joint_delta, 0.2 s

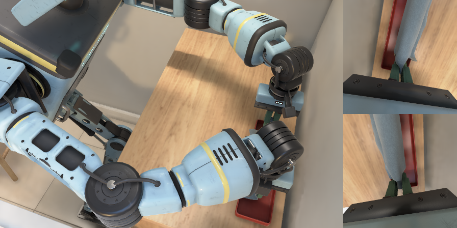R joints 119 27 -85 66 87 -93 -50, 640 -206 51, 0 0 -100, 100 -2 0, 12. L joints 121 -3 -87 38 -85 87 -51, 653 -3 52, -1 -14 -99, -100 3 0, 6. Torso joints 364. Base. Camera 538 -565 771, -17 58 -79, 96 27 -1

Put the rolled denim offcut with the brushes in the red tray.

R499492500481496502489497 L498486499468498498482499
